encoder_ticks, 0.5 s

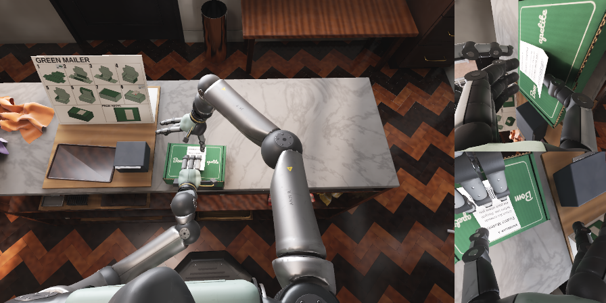R joints 81 7 -91 51 -72 18 62, 613 35 1007, -14 41 -90, 33 88 35, 126, tips 0 -76 145, 23 102 129, 0 74 147, -23 103 129. L joints 7 7 -59 109 67 -55 -15, 526 5 970, 79 -6 -62, -61 5 -79, 36, tips 0 29 145, 23 -25 146, 0 -25 147, -23 -24 146. Torso joints 871. Base. Camera 156 -100 1940, 40 -2 -92, -4 -100 1
2973,2128,1011,2625,1234,2253,2758,126,0,-76,145,23,102,129,0,74,147,-23,103,129,2131,2127,1372,3290,2813,1426,1878,36,0,29,145,23,-25,146,0,-25,147,-23,-24,146,871,0,0,2048

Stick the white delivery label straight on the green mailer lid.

2931,2068,988,2554,1277,2246,2745,126,0,-76,145,23,102,129,0,74,147,-23,103,129,2131,2127,1372,3290,2811,1426,1880,36,0,29,146,23,-25,146,0,-25,147,-23,-24,146,871,0,0,2048
